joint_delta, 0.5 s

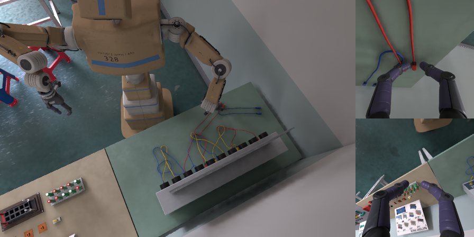R joints -28 141 49 123 -67 27 90, 362 -304 1167, 20 -4 -98, 26 97 1, 25, tips 0 -21 146, 0 21 147. L joints 79 48 -127 81 -73 -10 166, 252 537 820, -31 39 -86, -78 -62 0, 19, tips 0 19 146, 0 -17 147. Torso joints 576. Base. Camera 803 200 2144, -34 4 -94, 10 99 1

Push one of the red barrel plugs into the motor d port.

R499501500499500500500499t500500500i500500500 L493518496502516489486502t500501500i500499500 B500500500
